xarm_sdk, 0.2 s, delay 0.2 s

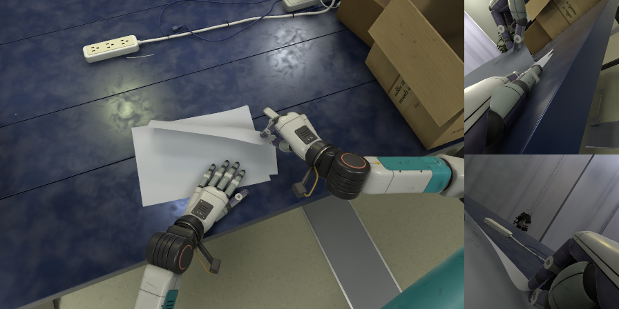R 607 -34 817, 54 26 -80, 81 11 58, 0, tips 14 42 123, 24 51 120, 5 50 124, -8 28 64, -17 31 56. L 526 106 695, 27 -34 -90, -56 70 -43, 26, tips 56 -104 74, 27 -140 92, 5 -150 97, -18 -143 91, -40 -121 80. Camera 208 242 1596, 43 -20 -88, -37 -93 4
right.set_servo_cartesian([607.4, -34.1, 816.7, 144.1, -8.6, 103.9])
right.set_gripper_position(0)
right.move_thumb(14.3, 41.6, 123.1)
right.move_index(23.8, 50.7, 120.0)
right.move_middle(5.0, 49.9, 124.2)
right.move_ring(-7.6, 28.3, 63.9)
right.move_little(-16.9, 31.1, 56.4)
left.set_servo_cartesian([526.3, 105.8, 695.2, -154.3, -0.2, -141.4])
left.set_gripper_position(237)
left.move_thumb(55.8, -104.1, 74.2)
left.move_index(26.7, -140.2, 92.1)
left.move_middle(4.7, -149.8, 96.7)
left.move_ring(-17.6, -142.8, 91.2)
left.move_little(-40.0, -121.2, 80.0)

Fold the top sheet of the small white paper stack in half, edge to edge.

right.set_servo_cartesian([586.7, -33.1, 797.9, 132.0, -3.0, 114.8])
right.move_thumb(16.3, 56.8, 116.8)
right.move_index(22.3, 46.5, 118.4)
right.move_middle(5.1, 41.2, 119.8)
right.move_ring(-7.8, 28.3, 62.5)
right.move_little(-16.1, 30.9, 57.4)
left.set_servo_cartesian([526.3, 106.5, 692.9, -155.0, -0.2, -141.4])
left.set_gripper_position(226)
left.move_thumb(56.3, -103.3, 74.2)
left.move_index(27.1, -139.1, 93.6)
left.move_middle(3.8, -146.6, 99.8)
left.move_ring(-17.5, -142.6, 90.9)
left.move_little(-40.0, -121.2, 79.8)
